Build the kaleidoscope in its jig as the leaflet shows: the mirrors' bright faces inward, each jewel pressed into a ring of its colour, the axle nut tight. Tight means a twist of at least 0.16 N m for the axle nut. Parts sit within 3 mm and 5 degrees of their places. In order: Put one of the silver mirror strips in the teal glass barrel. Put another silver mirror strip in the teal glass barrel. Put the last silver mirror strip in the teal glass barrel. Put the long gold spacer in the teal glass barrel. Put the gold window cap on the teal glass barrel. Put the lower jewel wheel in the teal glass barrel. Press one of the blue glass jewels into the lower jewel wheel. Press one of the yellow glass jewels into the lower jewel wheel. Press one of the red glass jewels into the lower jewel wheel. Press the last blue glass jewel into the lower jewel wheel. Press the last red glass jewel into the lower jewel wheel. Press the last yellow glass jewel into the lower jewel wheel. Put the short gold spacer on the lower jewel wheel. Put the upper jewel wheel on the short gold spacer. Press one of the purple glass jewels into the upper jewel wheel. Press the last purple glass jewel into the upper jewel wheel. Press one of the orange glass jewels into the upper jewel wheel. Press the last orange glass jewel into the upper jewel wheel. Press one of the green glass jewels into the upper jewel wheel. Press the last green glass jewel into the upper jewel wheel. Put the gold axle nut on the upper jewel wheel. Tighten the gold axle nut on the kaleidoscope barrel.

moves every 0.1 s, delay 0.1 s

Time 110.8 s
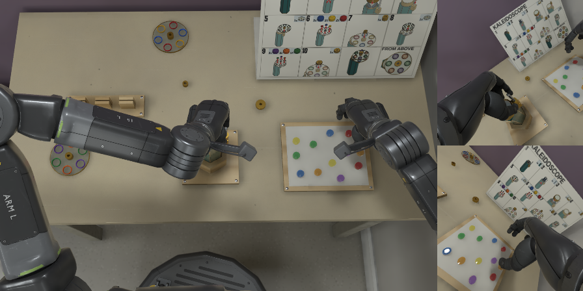C573 R577745336501600500480500598062t515508624i524585625m506585625r490540566l479539560e620706243 L505726326520598499484503401012t516472624i515434626m507457571r490459565l478460558e418652306

Lm500500502
hold
L499499500
hold
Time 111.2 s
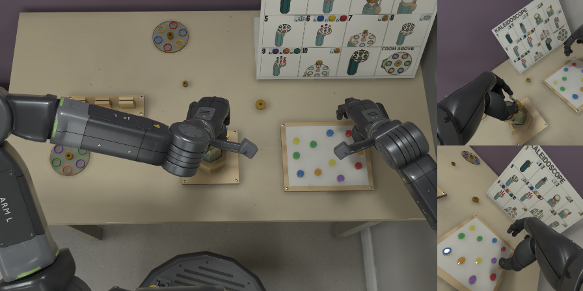C573 R577746336501600500480500598062t515508624i524585625m506585625r490540566l479539560e620706243 L505723326520598499484502401012t516472624i515434626m506457574r490459566l478461560e417651305

L499492499
L499483499
L496477505500499501500e496489492
L493478512500497502500
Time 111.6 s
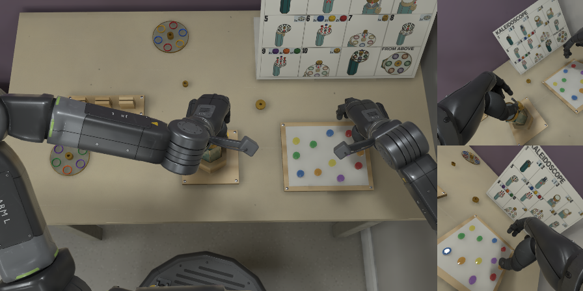C573 R577745336501600500480500598062t515508624i524585625m506585625r490540566l479539560e620706243 L505719326520598499484502401012t516472624i515434626m506457574r490459566l478461560e416650304

L488486523500495503500
L483496532499493505500
L481502538499493506500
L480504538500493506500e502504503
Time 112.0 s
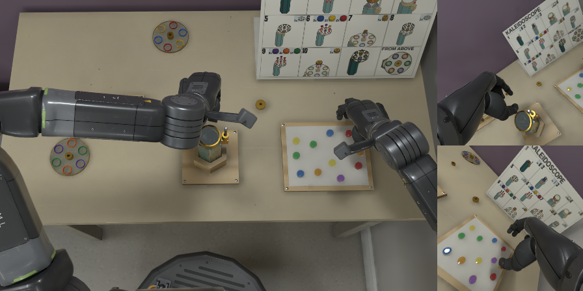C573 R577746336501600500480500598062t515508624i524585625m506585625r490540566l479539560e620706243 L498715339514599499493500400012t516472624i515434626m506457574r490459566l478461560e415649303

L480504539500492506500
L481503538500492506500
L481505538500493506500
L482507538500493506500
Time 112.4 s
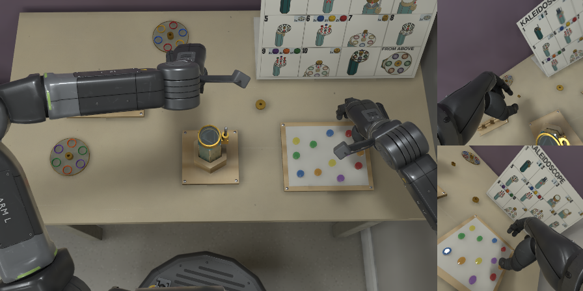C573 R577745336501600500480500598062t515508624i524585625m506585625r490540566l479539560e620706243 L491717354506600499503499400012t516472624i515434626m506457574r490459566l478461560e416651305

L483510537500493505500e511508507
L484513535500494503500
L485517535500494501500
L486520534501495500500
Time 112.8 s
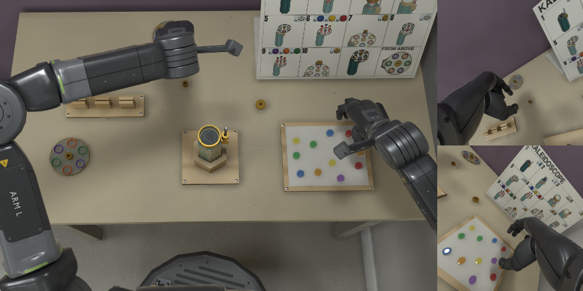C573 R577746336501600500480500598062t515508624i524585625m506585625r490540566l479539560e620707243 L484722369500600498512498401012t516472624i515434626m506457574r490459566l478461560e419655308

L487523534501495500500
L487523533501495500500e507527513
L488523532501495500500
L487524533501495500500
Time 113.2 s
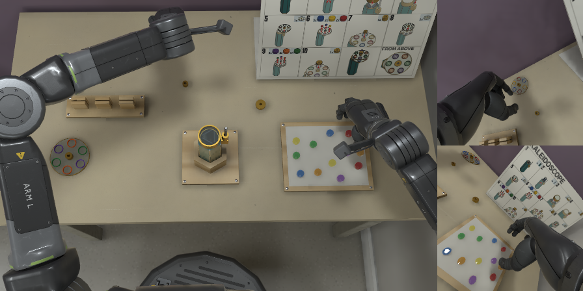C573 R577745336501600500480500598062t515508624i524585625m506585625r490540566l479539560e620707243 L478732383500600498519498402012t516472624i515434626m506457574r490459566l478461560e422664313

L488523534501496500500
L488523534501496500500
L488524533501495500500
L488524533501495500500
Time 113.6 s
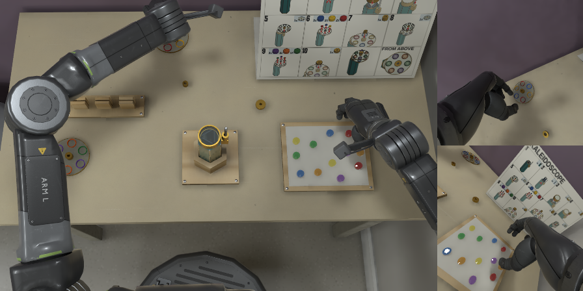C573 R577745336501600500480500598062t515508624i524585625m506585625r490540566l479539560e620707243 L473743400500600499526499404012t516472624i515434626m506457574r490459566l478461560e429677318

L490525531501496500500
L492527527501496499500
L494529517
L496528508501499500500
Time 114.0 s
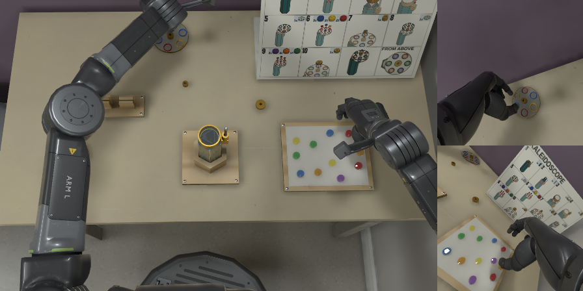C573 R577745336501600500480500598062t515508624i524585625m506585625r490540566l479539560e620707243 L469754410500600498531498405012t516472624i515434626m506457574r490459566l478461560e438688320

L498524501
L500518499
L500510499
hold
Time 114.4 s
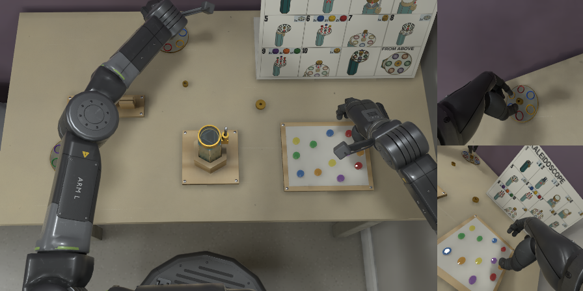C573 R577745336501600500480500598062t515508624i524585625m506585625r490540566l479539560e620707243 L469763411500600499532499405012t516472624i515434626m506457574r490459566l478461560e442696320

hold
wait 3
L499498498
hold
hold
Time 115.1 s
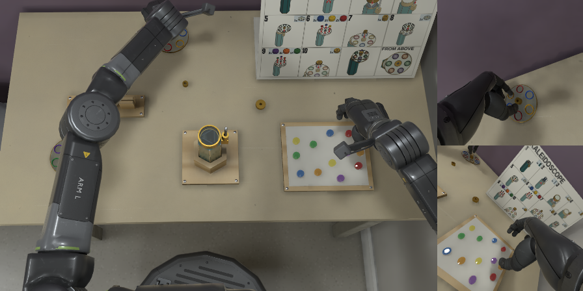C573 R577745336501600500480500598062t515508624i524585625m506585625r490540566l479539560e620707243 L469764411500600499532499405012t516472624i515434626m506457574r490459566l478461560e442697320

hold
Lt500501500i500498499
L500501499
L500503498
L500505498i499499500e506503499
L499505499
